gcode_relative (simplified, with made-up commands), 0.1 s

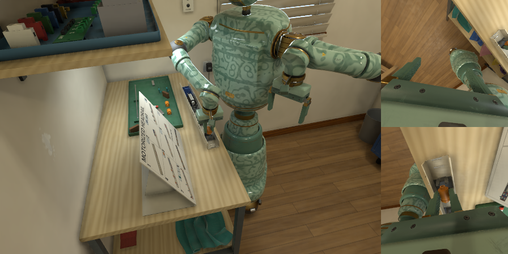R 399 87 59, -9 -15 -98, 88 -47 0, 23. L 310 385 247, 0 1 -100, 0 -100 -1, 110. Base. Camera 998 686 735, -50 -61 -61, -74 67 -6

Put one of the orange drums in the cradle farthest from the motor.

T1 G91 G1 X0.1 Y0.0 Z-4.2 A0.0 B0.0 C0.0 S0.1
